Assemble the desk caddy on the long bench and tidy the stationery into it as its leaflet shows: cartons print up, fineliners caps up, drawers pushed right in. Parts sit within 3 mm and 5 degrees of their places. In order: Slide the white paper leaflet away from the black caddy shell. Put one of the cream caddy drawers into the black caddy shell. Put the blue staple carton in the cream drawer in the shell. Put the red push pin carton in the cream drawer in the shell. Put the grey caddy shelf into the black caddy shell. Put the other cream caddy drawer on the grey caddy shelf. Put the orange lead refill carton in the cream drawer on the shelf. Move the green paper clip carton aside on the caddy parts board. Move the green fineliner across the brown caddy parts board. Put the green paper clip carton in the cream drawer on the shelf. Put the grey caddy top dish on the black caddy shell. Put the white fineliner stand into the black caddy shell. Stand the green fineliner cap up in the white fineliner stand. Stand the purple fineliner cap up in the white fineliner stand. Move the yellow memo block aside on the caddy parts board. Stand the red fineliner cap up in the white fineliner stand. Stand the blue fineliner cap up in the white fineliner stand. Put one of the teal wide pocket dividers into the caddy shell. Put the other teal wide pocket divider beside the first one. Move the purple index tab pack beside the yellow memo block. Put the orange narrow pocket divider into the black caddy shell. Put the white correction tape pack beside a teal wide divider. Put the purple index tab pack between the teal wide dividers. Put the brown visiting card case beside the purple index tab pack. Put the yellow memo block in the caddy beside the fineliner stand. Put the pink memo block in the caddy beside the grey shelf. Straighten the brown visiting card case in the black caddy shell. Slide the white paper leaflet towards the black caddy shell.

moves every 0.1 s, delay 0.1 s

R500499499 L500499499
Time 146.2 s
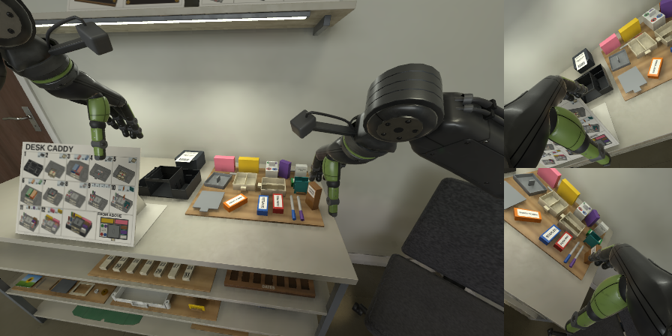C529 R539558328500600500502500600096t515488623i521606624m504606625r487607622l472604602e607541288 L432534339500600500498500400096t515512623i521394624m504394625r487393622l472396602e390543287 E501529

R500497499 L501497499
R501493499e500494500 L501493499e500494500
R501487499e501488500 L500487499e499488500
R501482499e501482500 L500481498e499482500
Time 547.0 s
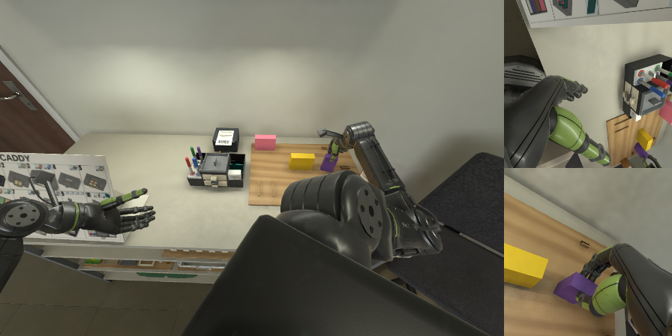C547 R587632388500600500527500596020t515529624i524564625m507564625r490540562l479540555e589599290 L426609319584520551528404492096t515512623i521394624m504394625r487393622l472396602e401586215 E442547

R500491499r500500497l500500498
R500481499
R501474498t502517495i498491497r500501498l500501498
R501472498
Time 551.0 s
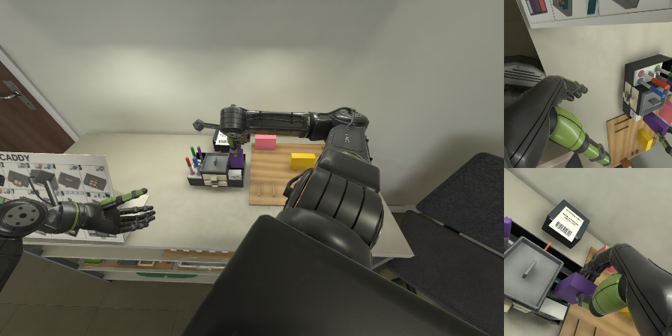C547 R486614378500600501506499600020t515529624i524563625m507563625r490542556l478542551e562569346 L426609318584520551528404492096t515512623i521394624m504394625r487393622l472396602e401586215 E442547

R497502500t502510498i500495499
R499500499t501509498m499495499
R500501498t500508498i500495499m500496499
R500504498i499496499r500500501
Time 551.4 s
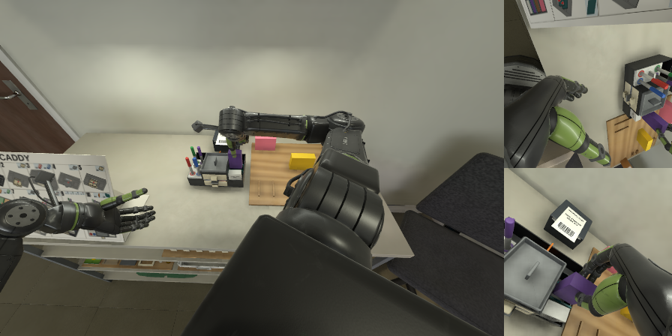C547 R485615378500600501505499600021t516528624i524564626m506563626r490543556l478542551e561572346 L426609318584520551528404492096t515512623i521394624m504394625r487393622l472396602e402586215 E442547

R500506499t500507499
R500505499m500497499l501499501
R500505499r500500501
R500505500i500497499
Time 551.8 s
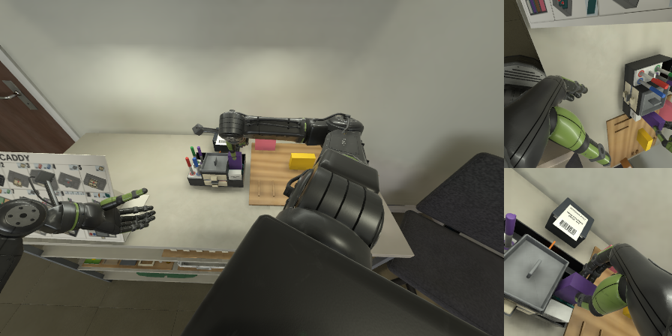C547 R485618378500600501505499600021t516527625i524564626m506563626r490543557l479541552e561573346 L426609318584520551528404492096t515512623i521394624m504394625r487393622l472396602e401586215 E442547

R501503500l500500501
R501500499t500507498r500499501
hold
hold
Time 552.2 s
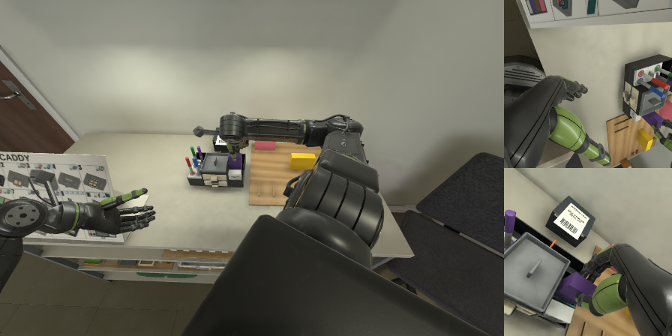C547 R485620378500600501505499600021t516528625i524564626m506564626r490542558l478541553e561574346 L426609318584520551528404492096t515512623i521394624m504394625r487393622l472396602e401586215 E442547

R500499498500499499500
R500499497500499498500
hold
hold
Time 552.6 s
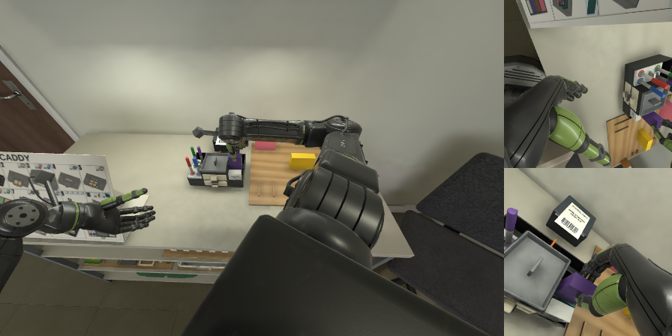C547 R485620378502600501504499600021t516528624i524564626m506564626r490542558l478541553e560574346 L426609318584520551528404492096t515512623i521394624m504394625r487393622l472396602e401586215 E442547

R501500498
R500502498
R500504498
R500505498
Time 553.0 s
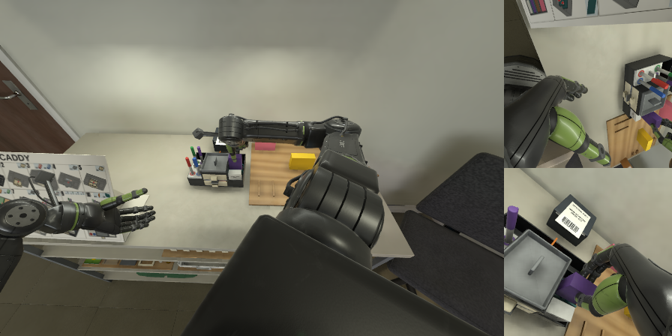C547 R485621378502600501504499600021t516528624i524564626m506564626r490542558l478541553e560575345 L426609318584520551528404492096t515512623i521394624m504394625r487393622l472396602e401586215 E442547

R501503498
hold
hold
hold
R501504499501499500500
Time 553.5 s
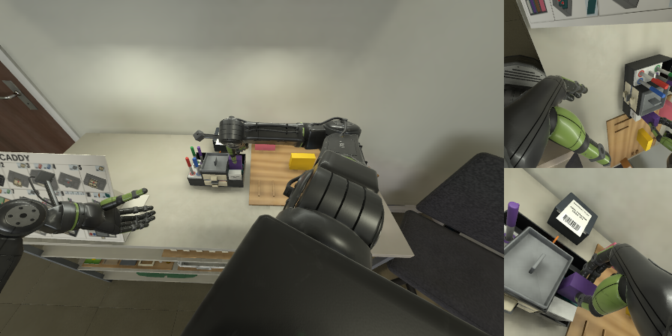C547 R485622378502600501504499600021t516528624i524564626m506564626r490542558l478541553e560576345 L426609318584520551528404492096t515512623i521394624m504394625r487393622l472396602e401586215 E442547

R501510500
R502513501
R502513500
R501512499501500500500
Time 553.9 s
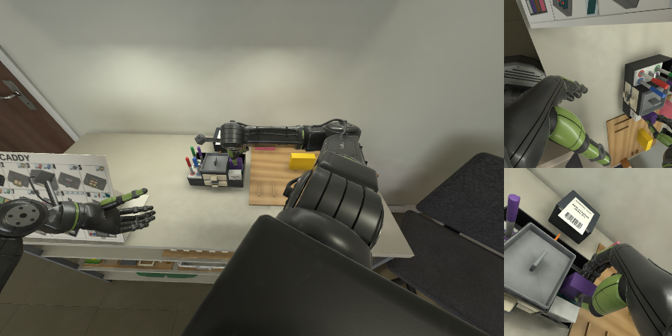C547 R485626378502600501503499600021t516528624i524564626m506564626r490542558l478541553e561577345 L426609318584520551528404492096t515512623i521394624m504394625r487393622l472396602e401586215 E442547

R500511499
R500506499
hold
hold
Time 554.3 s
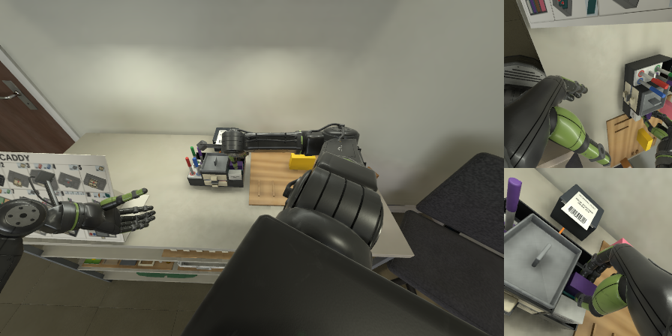C547 R485632378502600502503498600021t516528624i524564626m506564626r490542558l478541553e560579344 L426609318584520551528404492096t515512623i521394624m504394625r487393622l472396602e401586215 E442547

Rt500505499i500498500m500498499
Rt500502500i500499500m500499500
Rt500499500i500501500m500501500
Rt500497500i500503500m500503500
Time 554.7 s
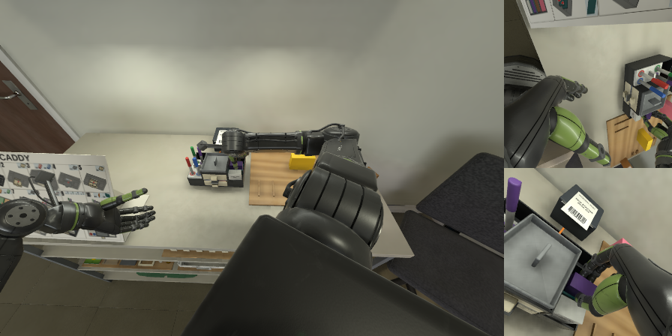C547 R485631378502600502503498600023t516527625i525564626m506564626r490542558l478541553e560579344 L426609318584520551528404492096t515512623i521394624m504394625r487393622l472396602e401586215 E442547

hold
hold
hold
hold
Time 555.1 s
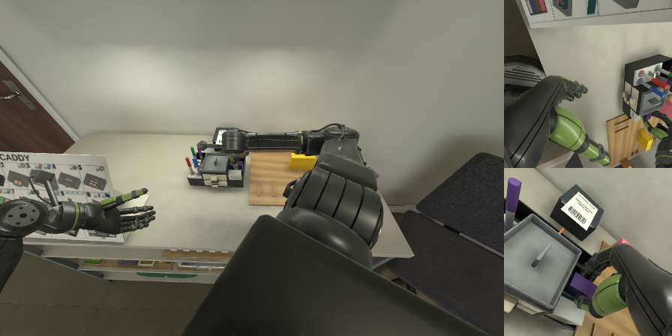C547 R485631378502600502503498600028t516525625i525567626m506567626r490542558l478541553e560579344 L426609318584520551528404492096t515512623i521394624m504394625r487393622l472396602e401586215 E442547

Rt500496500i500504500m500505500r500500502l500500502
Rt500497500
Ri499503500m500503500l501497503
Rm500500499r500500502l501498503
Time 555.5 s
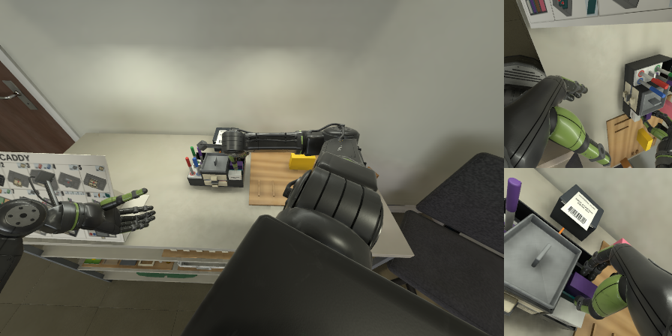C547 R485631378502600502503498600034t515522624i524571626m507571626r490542560l478540555e560579344 L426609318584520551528404492096t515512623i521394624m504394625r487393622l472396602e401586215 E442547

R501494498t500499500l500499504
R501485498r500500502
R501479498t500501500r500500502l500500502
R499476498
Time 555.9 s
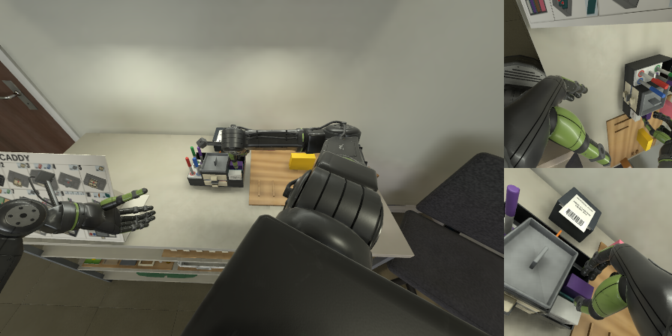C547 R485628378502600502503498600034t515522624i524571626m506571625r490542562l478539558e561578344 L426609318584520551528404492096t515512623i521394624m504394625r487393622l472396602e401586215 E442547

R499481499r500500502l501500501
R500491499
hold
Rr500499501
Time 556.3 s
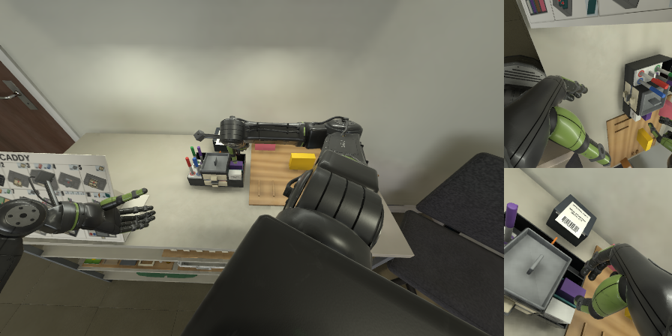C547 R485622378502600502503498600033t516523624i524571626m506571625r490541564l479539560e561575345 L426609318584520551528404492096t515512623i521394624m504394625r487393622l472396602e402586215 E442547

hold
R500503499500500501500
R500511499498501502500r500499501
R500515500
R501514500499501501500
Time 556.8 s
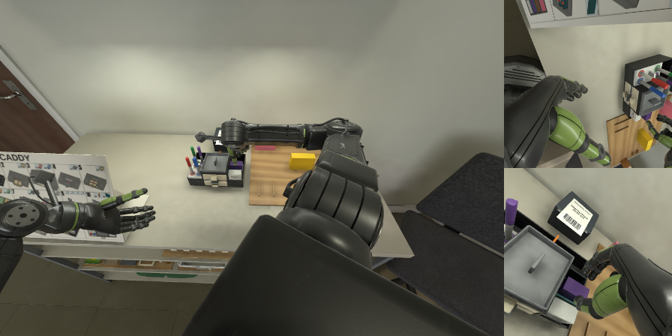C547 R485625378500600500504500600033t516523624i524571626m506571625r490540566l479539560e561576345 L426609319584520551528404492096t515512623i521394624m504394625r487393622l472396602e401586215 E442547

R501511499
R500509499
R500506498
hold
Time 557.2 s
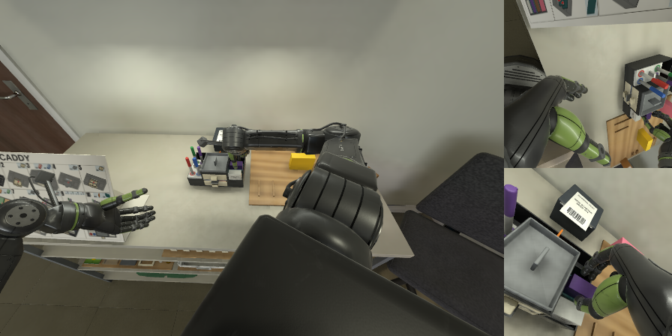C547 R485631379500600500505500600033t516523624i524571626m506571625r490540566l479539560e561579344 L426609318584520551528404492096t515512623i521394624m504394625r487393622l472396602e401586215 E442547

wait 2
Rt499505500i500493499m500495500
R500499499
Rt500505500i500494500m500495500
Rt500505500i500495500m500495500
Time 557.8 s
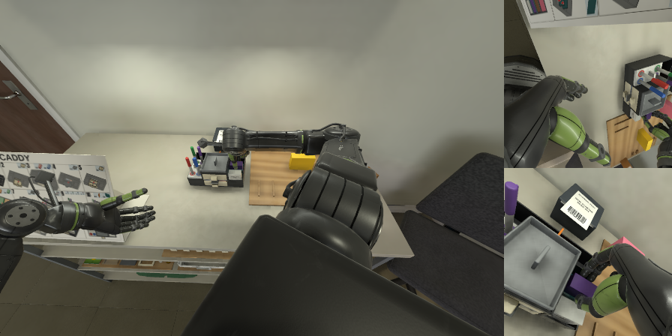C547 R485631379500600500505500600025t515526624i524566625m506567625r490540566l479539560e561579344 L426609318584520551528404492096t515512623i521394624m504394625r487393622l472396602e401586215 E442547

Rt500500499i500501500m500495500
Rt500502500i500498500m500499500
Rt501507498i499497499m500499499r500501499l500500499
Rt501512497i499494498m500498498r500500497l500500497
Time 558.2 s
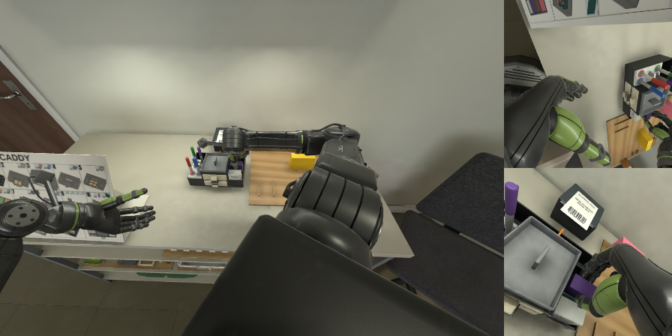C547 R485631379500600500505500600023t515526625i524564626m507564626r491540566l479539560e561579344 L426609318584520551528404492096t515512623i521394624m504394625r487393622l472396602e401586215 E442547

Rt501510497l501500497
Rt501509498m499496499r500500497
Rr500500497l501501497
hold
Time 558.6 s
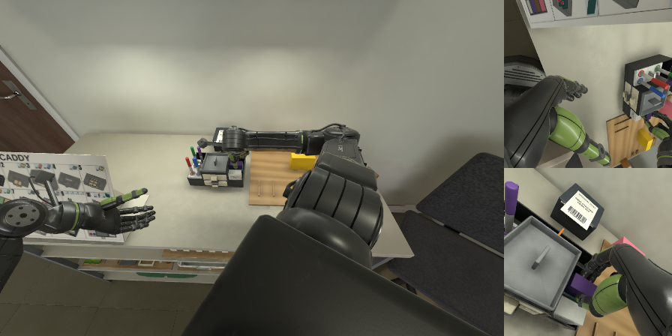C547 R485631379500600500505500600021t515528624i524564625m507564625r491540563l479539557e561579344 L426609318584520551528404492096t515512623i521394624m504394625r487393622l472396602e401586215 E442547

Ri500495499r499500497l500500498
Rr499500497l500500498
hold
hold
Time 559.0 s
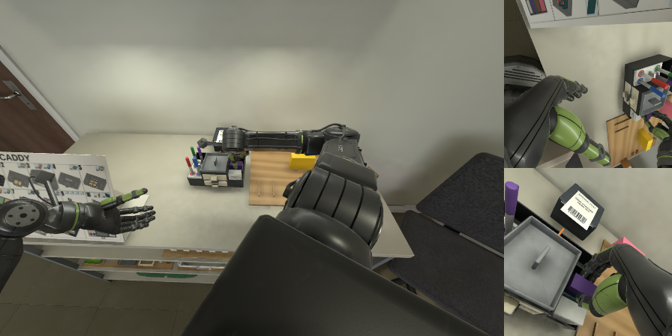C547 R485631379500600500505500600021t515528624i524564625m506564625r490540559l479540554e561579344 L426609318584520551528404492096t515512623i521394624m504394625r487393622l472396602e401586215 E442547

R501497499m500496498r500501498l500501498
R501496499
R500496498
R499497497
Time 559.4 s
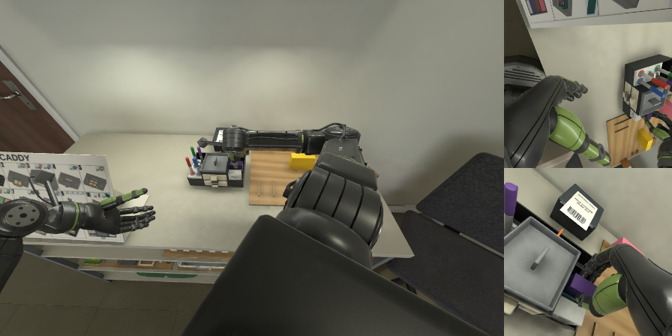C547 R485630379500600500505500600021t515528624i524564625m506564625r490541557l479541551e561579344 L426609318584520551528404492096t515512623i521394624m504394625r487393622l472396602e401586215 E442547

R499498496t500509498i499495499r500502499l500501499
R499499497
hold
hold
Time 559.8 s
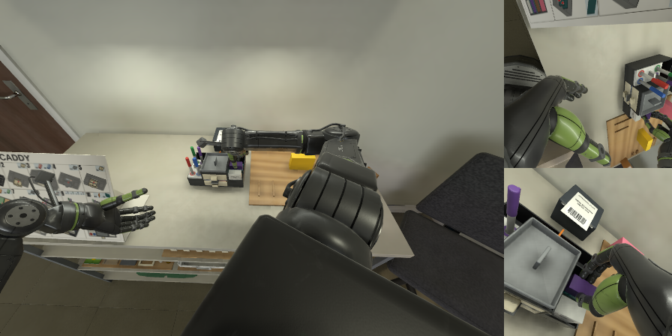C547 R485630378500600500505500600021t515528624i524563626m506564625r490542556l478542551e560579344 L426609319584520551528404492096t515512623i521394624m504394625r487393622l472396602e401586215 E442547

R501499500
R501500500
R500501499
R500502499
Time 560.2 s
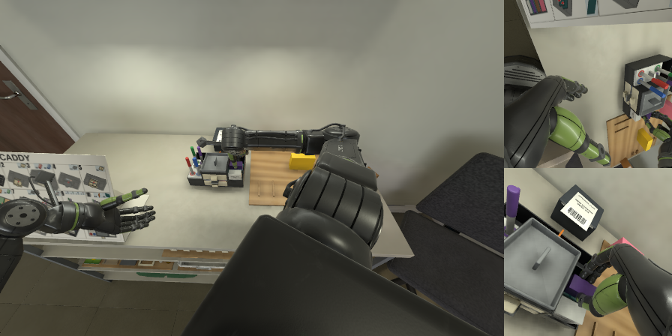C547 R485630378500600500505500600021t514528624i524563626m506564625r490542556l478542551e560579344 L426609319584520551528404492096t515512623i521394624m504394625r487393622l472396602e402586215 E442547

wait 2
Rt501507499i499496499m500498500
Rt500502500i500499500m500499500
Rt500499500i500501500m500501500
Rt500497500i500503500m500503500
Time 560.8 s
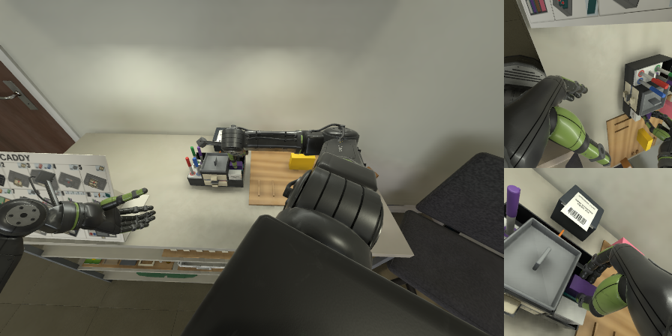C547 R484630379500600500505500600022t514527624i524563626m506564625r490542556l478542551e560580344 L426609319584520551528404492096t515512623i521394624m504394625r487393622l472396602e402586216 E442547

Rt500495500i500505500m500505500
Rt501495500i500507500m500506500r500500503l500498504
Rt501497500i500505500m500504500r500499504l500499503
Rt501499500r500498507l501498506
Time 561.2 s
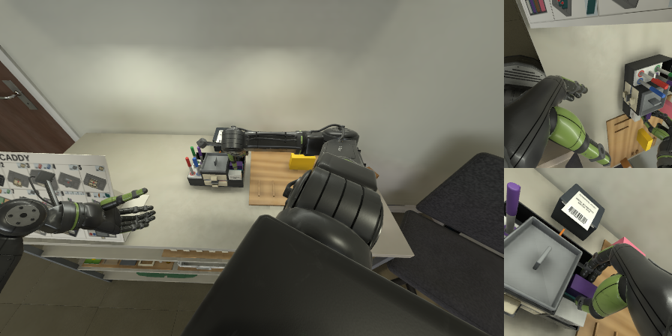C547 R484631378500600500505500600031t514523625i524568626m506569625r490542556l478541551e560580343 L426609319584520551528404492096t515512623i521394624m504394625r487393622l472396602e402586215 E442547

R501497499r500500504l501499503
R501489499t500501500r500500504l500500502e500492503
R501481499r500500502l500500502
R501477499
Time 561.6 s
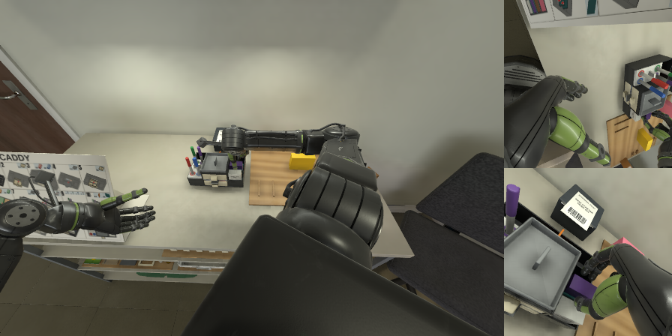C547 R485629378500600500505500600034t515522624i524571626m506571625r490541563l479539556e561578344 L426609318584520551528404492096t515512623i521394624m504394625r487393622l472396602e401586215 E442547

R501478498r500500502
R501486498r500500502l500500502
hold
R501498499r500499501
